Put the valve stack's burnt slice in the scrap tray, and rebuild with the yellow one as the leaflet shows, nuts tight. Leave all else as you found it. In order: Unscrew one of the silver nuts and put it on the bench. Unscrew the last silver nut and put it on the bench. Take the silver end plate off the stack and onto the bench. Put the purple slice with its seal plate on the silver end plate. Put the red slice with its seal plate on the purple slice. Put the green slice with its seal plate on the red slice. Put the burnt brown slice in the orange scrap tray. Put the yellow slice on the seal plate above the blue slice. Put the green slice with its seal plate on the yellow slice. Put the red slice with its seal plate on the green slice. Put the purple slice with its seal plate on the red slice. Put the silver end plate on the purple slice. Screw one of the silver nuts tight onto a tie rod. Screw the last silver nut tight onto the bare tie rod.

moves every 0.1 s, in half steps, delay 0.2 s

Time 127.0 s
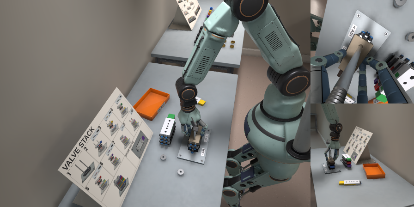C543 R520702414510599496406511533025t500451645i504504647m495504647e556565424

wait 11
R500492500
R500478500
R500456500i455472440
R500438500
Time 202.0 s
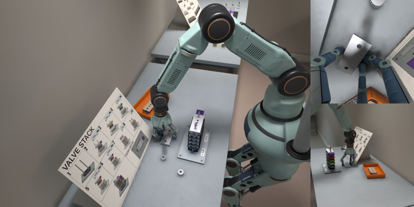C543 R488717425500600500405500532035t500445647i509505646m491505647e537584428

R503500499t500499500i496498500m505498500
Rt500510500i490494494m511494493
R504502499t500531495i471483474m530483473
R503502499t500547485i460477451m541477450
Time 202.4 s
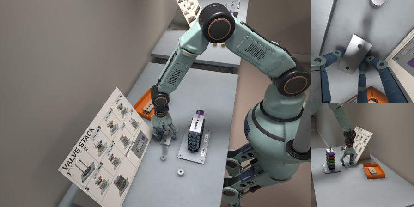C543 R488717425500600500405500532029t500446647i506503647m494503648e538583428

R503500499t500550481i458476445m542476444
Ri458476445m542475444
Rt500548481
hold
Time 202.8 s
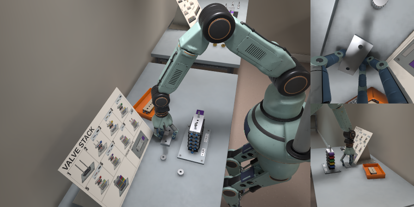C543 R489717425500600500405500532025t500451646i505504646m496504646e538583427

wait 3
R500490500
R500478500
R500460500
R503444499
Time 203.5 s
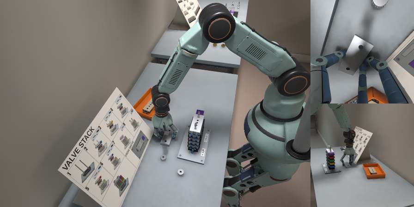C543 R489716425500600500405500532025t500451646i505504646m496504646e539582427

R508426496499500497500
R517412495
R527408490
R537408486499502497500
